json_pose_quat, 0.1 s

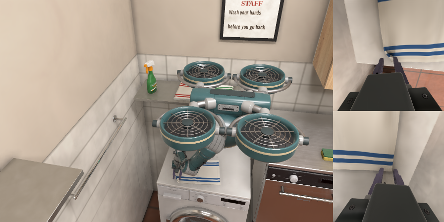R 281 -199 883, 11 2 -99, 98 14 11, 28. L 253 -7 885, 12 1 -99, -98 -14 -12, 28. Camera -40 1141 2225, 23 -79 -56, -97 -25 -5
{"right": {"position": [0.281, -0.199, 0.883], "rotation": [0.036, 0.654, 0.755, 0.044], "gripper": 0.028}, "left": {"position": [0.253, -0.007, 0.885], "rotation": [0.043, -0.753, 0.656, -0.041], "gripper": 0.028}}

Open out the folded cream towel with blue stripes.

{"right": {"position": [0.289, -0.198, 0.889], "rotation": [0.046, 0.653, 0.754, 0.056]}, "left": {"position": [0.261, -0.006, 0.891], "rotation": [0.052, -0.752, 0.655, -0.051]}}
